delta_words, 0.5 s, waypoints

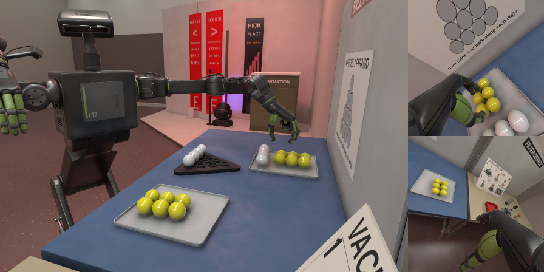R -454 147 630, 0 100 0, 67 0 -74, 96, tips 15 -12 123, 21 106 124, 4 106 125, -13 107 122, -28 104 102. L 288 278 947, 1 100 -1, -93 1 37, 46, tips 15 -16 124, 24 -78 125, 6 -77 125, -10 -40 66, -21 -39 60. Base. Camera 377, 0 27 96, 100 0 0

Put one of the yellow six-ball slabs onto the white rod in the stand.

R left 1 tipaway 0 L right 46 down 26 near 2 tipright 1t500501500i500500500m500499500r500500500l500500500 B500500499
